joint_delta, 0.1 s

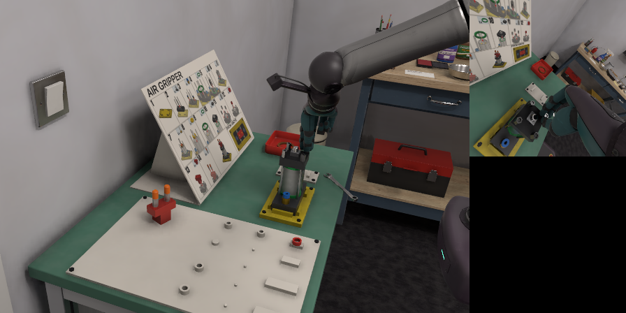R joints -21 13 -16 108 -38 62 105, 471 -61 149, 0 1 -100, 17 -98 -1, 0, tips 14 38 124, 24 50 124, 6 55 126, -10 40 59, -21 39 54. Torso joints 633. Base. Camera 344 881 588, 27 -85 -46, -94 -33 6

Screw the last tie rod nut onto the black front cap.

R502606470364627701697500t502510497i499497499m500494497r500501499l500501499 B500500500
